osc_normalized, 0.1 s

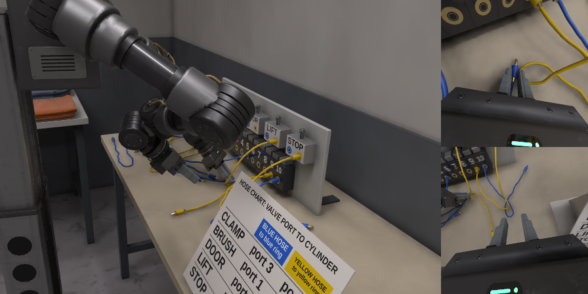R 347 -166 196, 69 13 -71, 18 -98 0, 30. L 547 138 20, 55 -34 -76, -52 -86 1, 14. Base. Camera 155 -1164 687, 24 90 -37, 97 -25 3

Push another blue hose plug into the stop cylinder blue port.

[0.000, 0.000, 0.000, 0.000, 0.000, 0.000, 0.46, -0.004, 0.001, -0.002, 0.000, 0.000, 0.000, 1.00, 0.000, 0.000, 0.000]
